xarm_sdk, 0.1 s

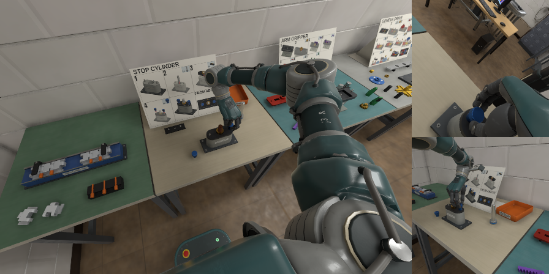R 511 -291 122, -1 0 -100, -97 -26 1, 20, tips 14 29 125, 24 64 126, 7 65 125, -10 43 56, -22 42 50. Base. Head -20 55. Camera 123 -30 671, 54 -19 -82, -34 -94 0
arm.set_servo_cartesian([510.9, -290.8, 122.2, 179.4, 0.4, -74.9])
arm.set_gripper_position(181)
arm.move_thumb(14.4, 28.7, 124.9)
arm.move_index(24.0, 63.6, 125.6)
arm.move_middle(6.6, 64.6, 125.3)
arm.move_ring(-10.2, 42.8, 55.6)
arm.move_little(-22.0, 42.0, 50.3)
base.move(0.0, 0.0, 0.0)
head.move(-20.1, 54.9)

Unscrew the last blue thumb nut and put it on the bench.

arm.set_servo_cartesian([510.9, -290.5, 128.3, 179.6, 0.3, -88.9])
arm.set_gripper_position(203)
arm.move_thumb(14.3, 27.8, 124.8)
arm.move_index(24.0, 66.2, 125.6)
arm.move_middle(6.6, 67.1, 125.2)
arm.move_ring(-10.3, 43.0, 55.2)
arm.move_little(-21.3, 41.2, 50.8)
base.move(-0.1, -0.1, 0.0)
